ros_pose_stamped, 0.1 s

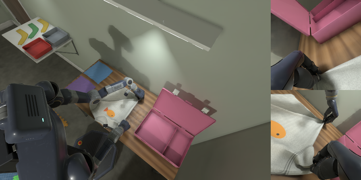R 375 -59 48, 3 1 -100, 91 42 3, 0, tips 15 37 125, 22 51 126, 4 51 125, -12 47 122, -28 49 109. L 640 79 33, 4 -7 -100, -51 86 -8, 0, tips 14 -40 124, 22 -50 126, 4 -50 125, -13 -47 122, -28 -49 109. Base. Camera 252 -308 1161, 32 38 -87, 82 -56 6
right_pose: {position: {x: 0.3748, y: -0.0595, z: 0.0479}, orientation: {x: 0.538, y: 0.843, z: 0.012, w: 0.007}}
right_gripper: {position: 0.0000}
right_thumb: {thumb_x: 0.0146, thumb_y: 0.0370, thumb_z: 0.1248}
right_index: {index_x: 0.0217, index_y: 0.0508, index_z: 0.1258}
right_middle: {middle_x: 0.0037, middle_y: 0.0506, middle_z: 0.1254}
right_ring: {ring_x: -0.0122, ring_y: 0.0472, ring_z: 0.1218}
right_little: {little_x: -0.0278, little_y: 0.0490, little_z: 0.1092}
left_pose: {position: {x: 0.6401, y: 0.0787, z: 0.0334}, orientation: {x: -0.264, y: 0.964, z: -0.037, w: 0.011}}
left_gripper: {position: 0.0000}
left_thumb: {thumb_x: 0.0142, thumb_y: -0.0402, thumb_z: 0.1242}
left_index: {index_x: 0.0218, index_y: -0.0503, index_z: 0.1257}
left_middle: {middle_x: 0.0041, middle_y: -0.0500, middle_z: 0.1251}
left_ring: {ring_x: -0.0126, ring_y: -0.0473, ring_z: 0.1216}
left_little: {little_x: -0.0276, little_y: -0.0490, little_z: 0.1094}
base: {forward: 0.0000, left: 0.0000, turn_left: 0.000}

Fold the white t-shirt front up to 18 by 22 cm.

right_pose: {position: {x: 0.3745, y: -0.0596, z: 0.0478}, orientation: {x: 0.538, y: 0.843, z: 0.012, w: 0.007}}
right_thumb: {thumb_x: 0.0196, thumb_y: 0.0735, thumb_z: 0.1062}
right_index: {index_x: 0.0185, index_y: 0.0303, index_z: 0.1156}
right_middle: {middle_x: 0.0048, middle_y: 0.0402, middle_z: 0.1196}
right_little: {little_x: -0.0278, little_y: 0.0495, little_z: 0.1091}
left_pose: {position: {x: 0.6418, y: 0.0764, z: 0.0342}, orientation: {x: -0.256, y: 0.966, z: -0.040, w: 0.011}}
left_gripper: {position: 0.0002}
left_thumb: {thumb_x: 0.0194, thumb_y: -0.0735, thumb_z: 0.1066}
left_index: {index_x: 0.0186, index_y: -0.0295, index_z: 0.1156}
left_middle: {middle_x: 0.0045, middle_y: -0.0408, middle_z: 0.1203}
left_ring: {ring_x: -0.0126, ring_y: -0.0474, ring_z: 0.1216}
left_little: {little_x: -0.0276, little_y: -0.0489, little_z: 0.1094}
